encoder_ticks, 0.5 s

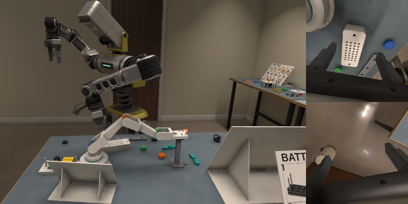R joints -10 119 45 119 -48 101 -133, 292 -279 382, 0 0 -100, 0 100 0, 110. L joints 108 56 -126 127 -85 76 38, 297 234 102, -20 8 -98, -48 -88 3, 82. Torso joints 477. Base. Camera 767 1010 513, -69 -67 -28, -70 71 4
1935,3405,2556,3401,1500,3195,540,110,3282,2680,617,3496,1085,2916,2476,82,477,0,0,2048

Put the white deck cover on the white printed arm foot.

1936,3407,2557,3399,1501,3197,540,110,3194,2756,623,3541,988,2943,2518,82,475,0,0,2048
